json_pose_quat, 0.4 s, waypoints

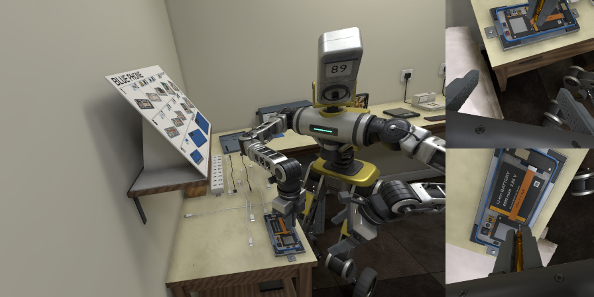R 454 82 59, 0 0 -100, -100 1 0, 9. L 410 206 68, 24 -56 -79, -92 -39 0, 110. Base. Camera 899 425 612, -51 -75 -41, -77 62 -17
{"right": {"position": [0.454, 0.082, 0.059], "rotation": [0.001, -0.702, 0.712, -0.002], "gripper": 0.009}, "left": {"position": [0.410, 0.206, 0.068], "rotation": [0.178, 0.790, -0.522, 0.268], "gripper": 0.110}, "base": [0.000, 0.000, 0.000]}

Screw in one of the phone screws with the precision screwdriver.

{"right": {"position": [0.454, 0.082, 0.062], "rotation": [0.000, -0.739, 0.674, -0.002], "gripper": 0.000}}
